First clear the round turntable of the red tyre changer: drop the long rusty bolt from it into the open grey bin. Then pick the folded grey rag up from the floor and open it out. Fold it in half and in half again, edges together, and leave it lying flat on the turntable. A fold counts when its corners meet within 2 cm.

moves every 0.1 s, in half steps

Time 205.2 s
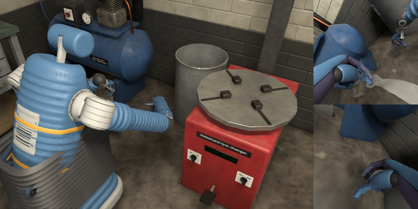C539 R489865676487599492494507600050t515509644i524574642m506574642r491531571e509770543 L414790642490599513466509406000t511462643i521453642m504451642r491464558e305802599

hold
hold
hold
hold
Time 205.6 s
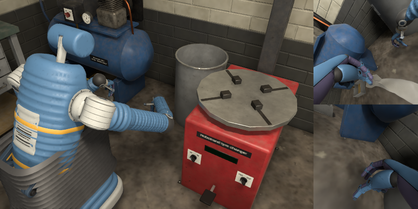C539 R489865676487599492494507600050t515509644i524574642m506574642r491531571e509770543 L414790642490599513466509406000t511462643i521453642m504451642r491464558e305802599

hold
hold
hold
hold
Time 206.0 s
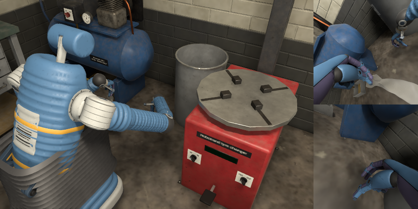C539 R489865676487599492494507600050t515509644i524574642m506574642r491531571e509770543 L414790642490599513466509406000t511462643i521453642m504451642r491464558e305802599

hold
hold
hold
hold
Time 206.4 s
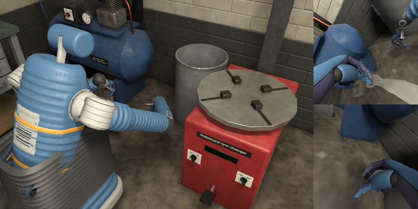C539 R489865676487599492494507600050t515509644i524574642m506574642r491531571e509770543 L414790642490599513466509406000t511462643i521453642m504451642r491464558e305802599

hold
hold
hold
hold
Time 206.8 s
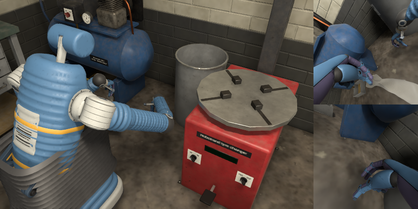C539 R489865676487599492494507600050t515509644i524574642m506574642r491531571e509770543 L414790642490599513466509406000t511462643i521453642m504451642r491464558e305802599

hold
hold
hold
hold
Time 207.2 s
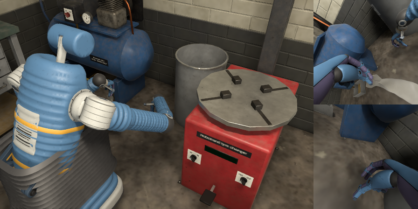C539 R489865676487599492494507600050t515509644i524574642m506574642r491531571e509770543 L414790642490599513466509406000t511462643i521453642m504451642r491464558e305802599

hold
hold
hold
hold
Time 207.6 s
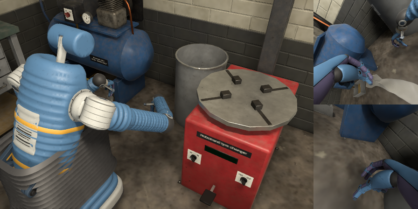C539 R489865676487599492494507600050t515509644i524574642m506574642r491531571e509770543 L414790642490599513466509406000t511462643i521453642m504451642r491464558e305802599

hold
hold
hold
hold
